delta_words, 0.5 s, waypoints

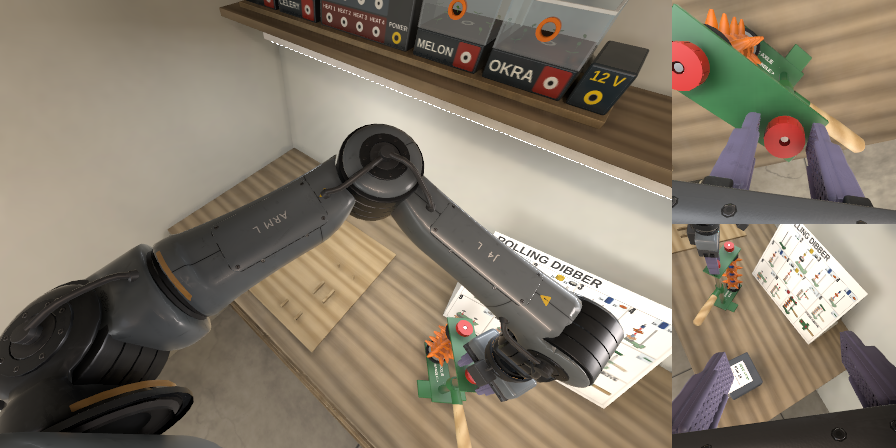R 535 287 -210, -9 69 72, 85 -32 42, 94. L 272 612 100, 0 100 0, 41 0 -91, 42. Base. Camera 841, 0 79 61, 100 0 0

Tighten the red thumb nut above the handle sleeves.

R right 1 L right 1 away 1 ccw 63 B500500500
